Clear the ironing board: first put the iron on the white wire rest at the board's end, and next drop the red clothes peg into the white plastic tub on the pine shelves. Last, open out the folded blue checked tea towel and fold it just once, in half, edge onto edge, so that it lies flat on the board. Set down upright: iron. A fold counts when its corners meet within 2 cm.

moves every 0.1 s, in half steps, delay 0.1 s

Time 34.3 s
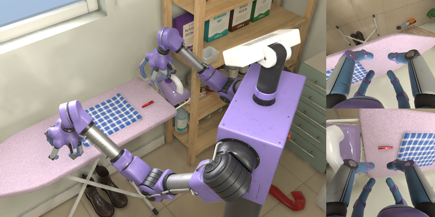C544 R480780591469595508406468511055t500462679i538500679m500537679r463500679 L390775475463591517459500409064t500542679i542500679m500458679r457500679

R472554452501506482500
R482540464501506487500
R490522481
R497508494499502497500
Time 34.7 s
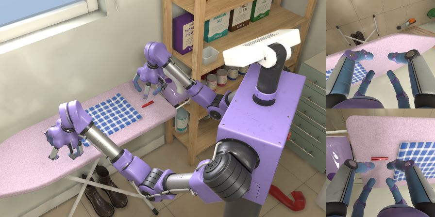C544 R474792580481598511403480515055t500462679i538500679m500537679r463500679 L390775475463591517459500409064t500542679i542500679m500458679r457500679

hold
R500500500
hold
hold
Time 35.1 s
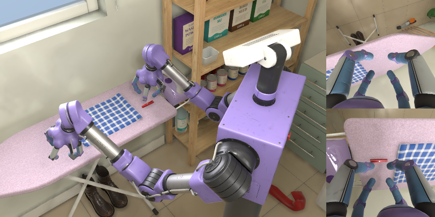C544 R474793579482598511403481516055t500462679i538500679m500537679r463500679 L390775475463591517459500409064t500542679i542500679m500458679r457500679

hold
R501502503
hold
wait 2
R500520500499500495500t500505500i495500500m500496500r504500500
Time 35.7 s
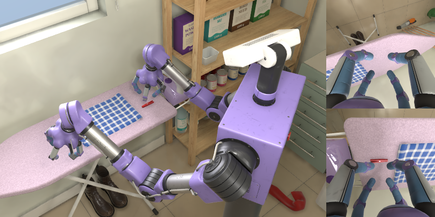C544 R474793580482598510403481516055t500462679i538500679m500537679r463500679 L390775475463591517459500409064t500542679i542500679m500458679r457500679

R497542501494498490500
R497558501492498486500t500502500i499500500m500499500r501500500
R499560502491498483500t500506497i490500496m500489496r510500496
R497548501492498486500t500501500i499500500m500499500r501500500
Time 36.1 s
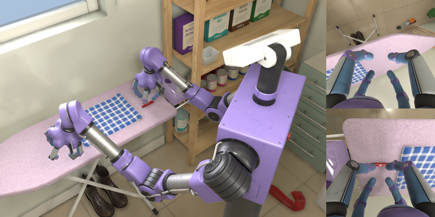C544 R474801580489599507402488516048t500467679i534500679m500534679r466500679 L390775475463591517459500409064t500542679i542500679m500458679r457500679

R497532501493500489500t500507498i490500496m500490496r509500497
R500522500495500493500t500510496i485500493m500485493r514500494
R500516500497500494500t500498501i503500501m500503501r498500501
R500510500498500496500i508500504
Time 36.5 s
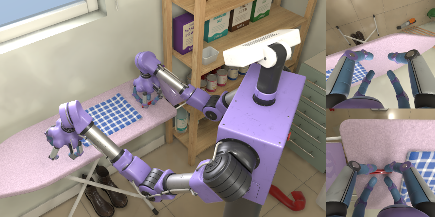C544 R474810580498600501401498515032t500473676i525500675m500525675r474500675 L390775475463591517459500409064t500542679i542500679m500458679r457500679

Rr489500505
hold
Rt500496501m500503501
Rt500502501i497500501m500497501r503500501
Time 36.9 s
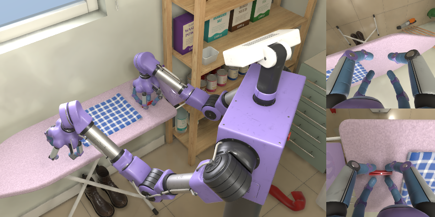C544 R474810580500600500401500515043t500469678i531500678m500532678r469500678 L390775475463591517459500409064t500542679i542500679m500458679r457500679

Rt500503501
Ri496500501r504500501
Rt500505500i495500500m500495500r505500500
Rt500505500i494500500m500495500r505500500
Rt500505500i494500500m500495500r506500500
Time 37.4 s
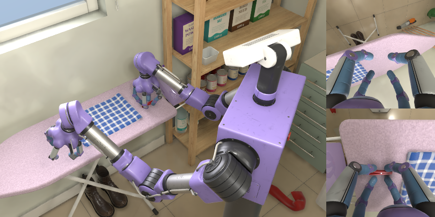C544 R474810580500600500401500515036t500472679i528500679m500528679r472500679 L390775475463591517459500409064t500542679i542500679m500458679r457500679

Rt500505500i494500500m500494500r505500500
Rt500505500i494500500m500494500r505500500
Rt500505500i494500500m500494500r506500500
Rt500505500i499500500m500499500r506500500
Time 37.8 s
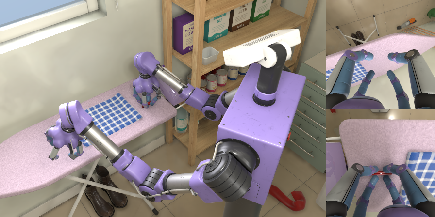C544 R474810580500600500401500515024t500478679i521500679m500522679r478500679 L390775475463591517459500409064t500542679i542500679m500458679r457500679

Rt500502499i496500498m500496498r504500498
Rt500505497i491500495m500491495r508500495
Rt500507495i486500493m500486493r511499493
Ri487501493
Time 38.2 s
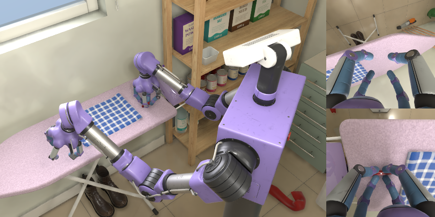C544 R474810580500600500401500515020t500480679i520500679m500521679r480501679 L390775475463591517459500409064t500542679i542500679m500458679r457500679

Ri489502494m501489494
Rm502490494r510498494
Ri491503495
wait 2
R503496499502500501500
R503490499502500504500m503490495r510496495
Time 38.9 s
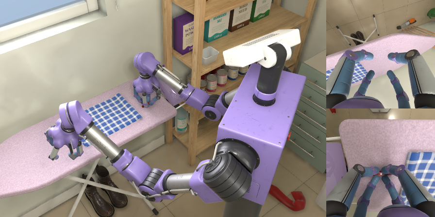C544 R474810580500600500401500515018t500482678i518499678m499519678r481501678 L390775475463591517459500409064t500542679i542500679m500458679r457500679

R502486501503500506500
R500482500505500507500
R501470498506500510500
R500454500508500514500
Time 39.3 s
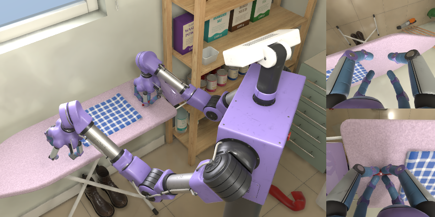C544 R474808580496600503401495515018t500481678i518499678m499519678r481501678 L390775475463591517459501409064t500542679i542500679m500458679r457500679

R500434512516498516500i490504495m504490495
R500420523524494514500
R503414543529492505500
R506418561532490497500
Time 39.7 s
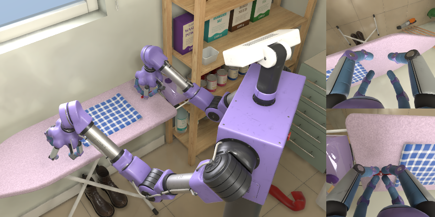C544 R474794583484598514402483512018t500481678i518499678m499519678r481501678 L390775475463591517459501409064t500542679i542500679m500458679r457500679

R514424568535492492500
R524426567537496489500
R536432562538500487500i490505494r510495495
R547444559538504487500
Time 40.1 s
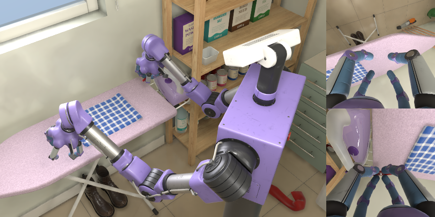C544 R477776597487592537401485502018t500481678i518499678m499519678r481501678 L390775475463591517459500409064t500542679i542500679m500458679r457500679

R553458552537508489500
R559470546534510490500
R562480536533510491500
R564488530533512491500
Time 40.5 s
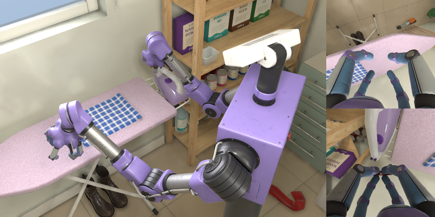C544 R488766610496580560400493503018t500481678i518499678m499519678r481501678 L390775475463591517459501409064t500542679i542500679m500458679r457500679

R563494523534512494500
R563498518534510494500t500507496i490505495m505490495r510495495
R566498513534510494500
R565496508535508495500
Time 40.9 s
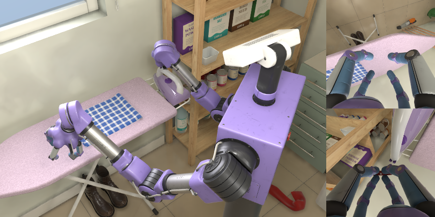C544 R502763616505563577401496510018t500481678i518499678m499519678r481501678 L390775475463591517459501409064t500542679i542500679m500458679r457500679

R566494501536506493500
R568492495537506492500
R567488488537504492500
R567486483537502492500
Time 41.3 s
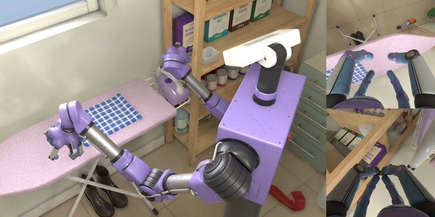C544 R517761617512541590401497514018t500481678i518499678m499519678r481501678 L390775475463591517459501409064t500542679i542500679m500458679r457500679

R569484477538500490500i490506495m505490495r510494495
R568482470537500489500
R568484466536498486500
R569488461537498484500
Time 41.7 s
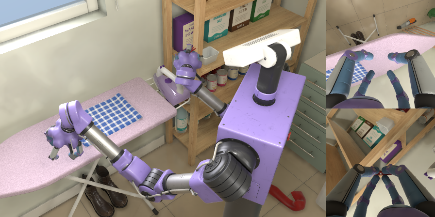C544 R532756612514514598401501514018t500481678i518500678m499519678r481501678 L390775475463591517459501409064t500542679i542500679m500458679r457500679

R571498458533496482500
R572514456532494481500
R574544469526496478500
R573570486522498478500
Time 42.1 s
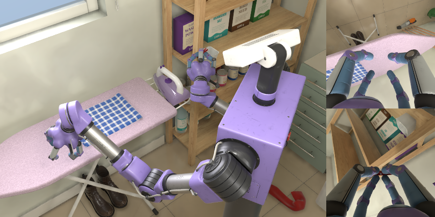C544 R547754603511488599401511512018t500481678i518500678m499519678r481501678 L390775475463591517459501409064t500542679i542500679m500458679r457500679

R567580511516498479500
R564580533512500479500i489506494m506490495r509493495
R559568550509504480500
R557556561509504480500
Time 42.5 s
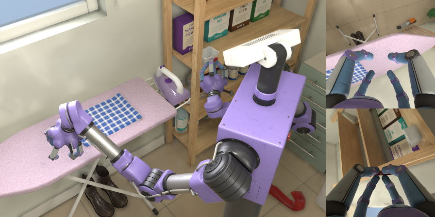C544 R561769604505473596404525512018t500481678i518500678m499519678r481501678 L390775475463591517459501409064t500542679i542500679m500458679r457500679

R554540570511504481500
R550524577511504481500
R544510583512504479500
R537496591513504477500
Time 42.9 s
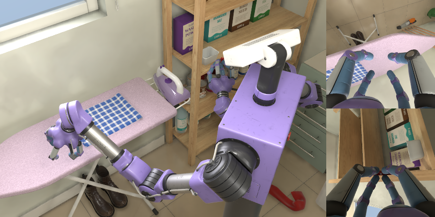C544 R572777618500464593409538515018t500481678i518500678m499519678r481500678 L390775475463591517459501409064t500542679i542500679m500458679r457500679

R530486596515502478500
R517478598512498479500
R506474601509496477500
R492488594500494477500
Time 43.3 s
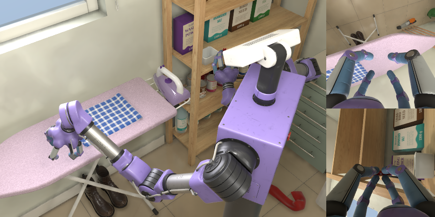C544 R578775638492455589416551518018t500481678i518500678m499519678r481500678 L390775475463591517459501409064t500542679i542500679m500458679r457500679

R481506584489490480500
R481518556484492484500
R486524529484494491500
R496518511489498496500
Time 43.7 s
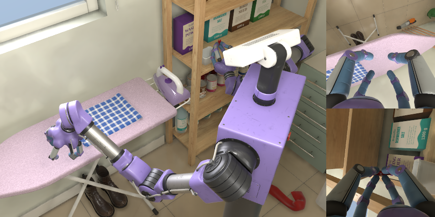C544 R574775655478461589424565509018t500481678i518500678m499519678r481500678 L390775475463591517459500409064t500542679i542500679m500458679r457500679

R500508504
hold
hold
R490500517500492500500
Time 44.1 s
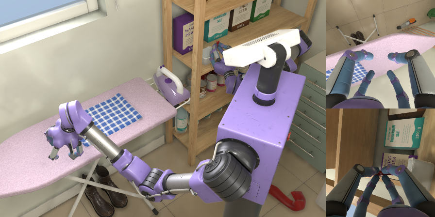C544 R573778656476466591426567505018t500481678i518500678m499519678r481500678 L390775475463591517459500409064t500542679i542500679m500458679r457500679

R480500535502484501500
R479500544500478500500
R480500542500476500500 L500500500
R478500538500478500500
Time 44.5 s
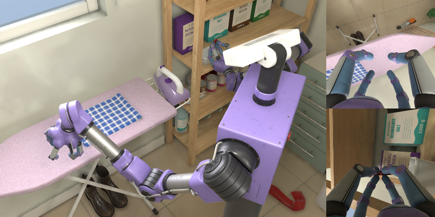C544 R570777662467465588425566498018t500481678i518500678m499519678r481500678 L390775475463591517459500409064t500542679i542500679m500458679r457500679

R484502532498484499500
R486504529498484499500
R485504526498486499500
R494504515
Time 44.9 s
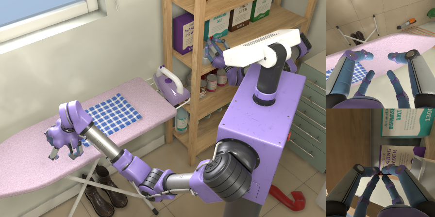C544 R565777669455465582426566488018t500481678i518500678m499519678r481500678 L390775475463591517459500409064t500542679i542500679m500458679r457500679

hold
hold
hold
Rt500503498i495503497m504495497r505497497
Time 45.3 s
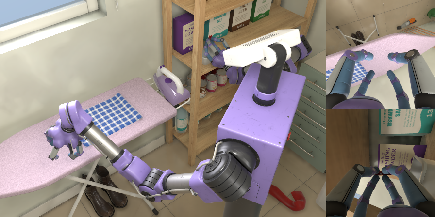C544 R564778671452466581427567485018t500481678i518500678m499519678r481500678 L390775475463591517459500409064t500542679i542500679m500458679r457500679

Rt500501500i499500500m500499500r501500500
Rt500498500i502500500m500502500r498500500
Rt500496500i504501500m500504500r496499500
Rt500492500i510501500m501508500r492499500
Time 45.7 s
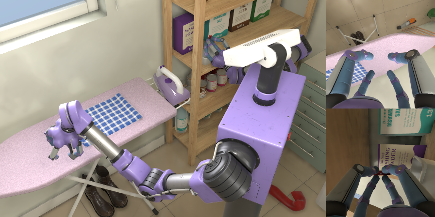C544 R564778671452466581427567485021t500480678i519499679m499521679r480501678 L390775475463591517459500409064t500542679i542500679m500458679r457500679

Rt500491500i511501500m501509500r490499500
Rt500494501i507500501m501506501r494500501
hold
hold
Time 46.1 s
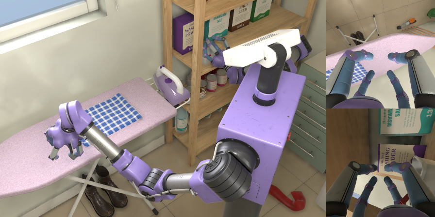C544 R564778671452466581427567485038t500471679i529500679m500529679r471500678 L390775475463591517459500409064t500542679i542500679m500458679r457500679

hold
hold
hold
hold
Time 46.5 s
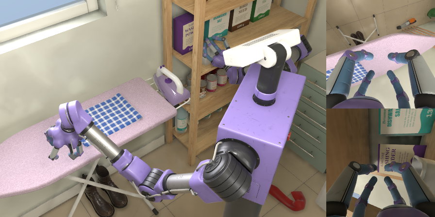C544 R564778671452466581427567485039t500471679i529500679m500529679r471500679 L390775475463591517459500409064t500542679i542500679m500458679r457500679

hold
R500498500
hold
hold
